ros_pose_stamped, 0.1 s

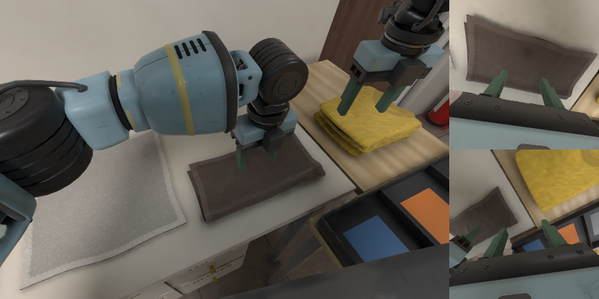R 469 -347 992, 0 0 -100, -9 -100 0, 70. L 459 -140 892, 0 0 -100, 21 -98 0, 67. Base. Head -12 52. Camera 198 -15 1274, 61 -12 -78, -20 -98 0
right_pose: {position: {x: 0.4687, y: -0.3470, z: 0.9923}, orientation: {x: 0.999, y: -0.046, z: 0.001, w: 0.000}}
right_gripper: {position: 0.0702}
left_pose: {position: {x: 0.4585, y: -0.1404, z: 0.8921}, orientation: {x: -0.994, y: -0.108, z: -0.002, w: 0.000}}
left_gripper: {position: 0.0667}
base: {forward: 0.0000, left: 0.0000, turn_left: 0.000}
head: {pan: -0.202, tilt: 0.900}

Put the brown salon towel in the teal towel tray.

right_pose: {position: {x: 0.4687, y: -0.3472, z: 0.9919}, orientation: {x: 0.999, y: -0.046, z: 0.001, w: 0.000}}
left_pose: {position: {x: 0.4614, y: -0.1461, z: 0.8731}, orientation: {x: -0.994, y: -0.108, z: -0.003, w: 0.000}}
left_gripper: {position: 0.0666}
head: {pan: -0.205, tilt: 0.898}
